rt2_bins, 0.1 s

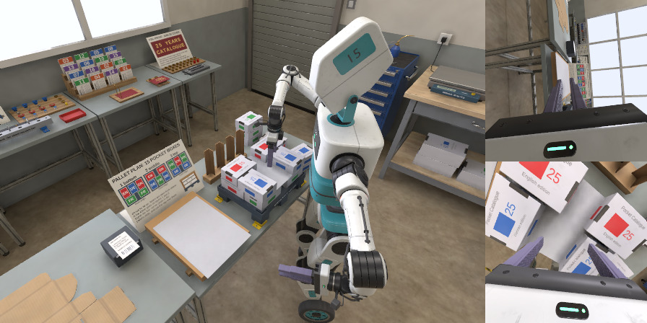R 318 -164 235, 0 0 -100, -11 -99 0, 115. L 236 403 155, 97 -19 -18, 17 -3 98, 19. Base. Camera 302 954 1122, 11 -76 -64, -99 -15 0

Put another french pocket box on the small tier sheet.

0 134 111 128 128 128 138 21 128 128 128 128 128 128 217 128 128 128
